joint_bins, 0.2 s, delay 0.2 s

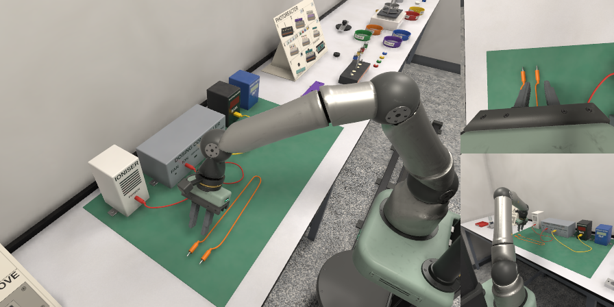R joints -49 34 -16 85 36 53 -75, 491 446 873, -1 40 -91, 100 3 0, 28. Torso joints 367. Base. Camera 177 762 1525, 42 -61 -68, -82 -57 0

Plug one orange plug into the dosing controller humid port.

129 136 132 126 130 122 125 65 128 128 128 128
